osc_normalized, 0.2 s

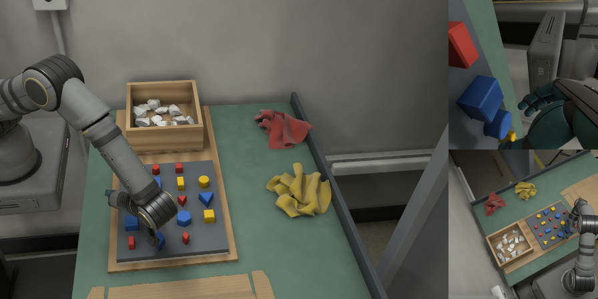R 346 -118 72, 19 69 -70, -95 31 4, 48, tips 13 9 105, 18 70 105, 3 70 106. Base. Camera 421 -851 897, 15 72 -67, 99 -16 5

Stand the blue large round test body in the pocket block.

[-0.003, 0.001, 0.051, 0.000, 0.000, 0.000, -0.20, 0.000, 0.000, 0.000, 0.000, 0.000, 0.000, 0.000, 0.000, 0.000, 0.000, 0.000, 0.000]
